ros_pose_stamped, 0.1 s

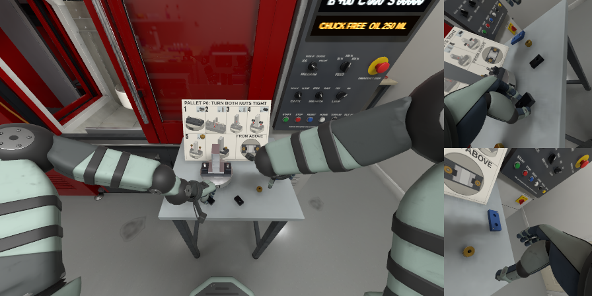R 448 -204 1025, -1 -1 -100, 61 -79 0, 74, tips 13 -4 104, 17 83 105, 4 83 105, -11 83 103. L 417 51 940, 1 1 -100, -78 63 0, 8, tips 13 -24 104, 13 -53 105, 5 -37 53, -8 -35 48. Base. Head 0 43. Camera 137 0 1479, 72 0 -69, 0 -100 0
right_pose: {position: {x: 0.4481, y: -0.2039, z: 1.0252}, orientation: {x: 0.947, y: 0.320, z: -0.006, w: 0.004}}
right_gripper: {position: 0.0742}
right_thumb: {thumb_x: 0.0131, thumb_y: -0.0037, thumb_z: 0.1042}
right_index: {index_x: 0.0172, index_y: 0.0830, index_z: 0.1051}
right_middle: {middle_x: 0.0035, middle_y: 0.0832, middle_z: 0.1050}
right_ring: {ring_x: -0.0108, ring_y: 0.0827, ring_z: 0.1025}
left_pose: {position: {x: 0.4174, y: 0.0505, z: 0.9396}, orientation: {x: -0.431, y: 0.902, z: 0.001, w: 0.006}}
left_gripper: {position: 0.0083}
left_thumb: {thumb_x: 0.0130, thumb_y: -0.0241, thumb_z: 0.1042}
left_index: {index_x: 0.0127, index_y: -0.0531, index_z: 0.1051}
left_middle: {middle_x: 0.0055, middle_y: -0.0369, middle_z: 0.0534}
left_ring: {ring_x: -0.0083, ring_y: -0.0346, ring_z: 0.0481}
base: {forward: 0.0000, left: 0.0000, turn_left: 0.000}
head: {pan: 0.001, tilt: 0.758}

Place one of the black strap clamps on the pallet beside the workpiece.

right_pose: {position: {x: 0.4480, y: -0.2038, z: 1.0253}, orientation: {x: 0.947, y: 0.320, z: -0.006, w: 0.004}}
right_thumb: {thumb_x: 0.0132, thumb_y: -0.0046, thumb_z: 0.1042}
right_index: {index_x: 0.0173, index_y: 0.0837, index_z: 0.1050}
right_middle: {middle_x: 0.0035, middle_y: 0.0838, middle_z: 0.1050}
right_ring: {ring_x: -0.0108, ring_y: 0.0830, ring_z: 0.1025}
left_pose: {position: {x: 0.4256, y: 0.0579, z: 0.9776}, orientation: {x: -0.451, y: 0.892, z: 0.001, w: 0.005}}
left_gripper: {position: 0.0000}
left_thumb: {thumb_x: 0.0146, thumb_y: -0.0411, thumb_z: 0.0988}
left_index: {index_x: 0.0154, index_y: -0.0367, index_z: 0.0993}
left_middle: {middle_x: 0.0054, middle_y: -0.0369, middle_z: 0.0531}
left_ring: {ring_x: -0.0083, ring_y: -0.0352, ring_z: 0.0474}
base: {forward: -0.0001, left: 0.0000, turn_left: 0.000}
head: {pan: -0.001, tilt: 0.757}
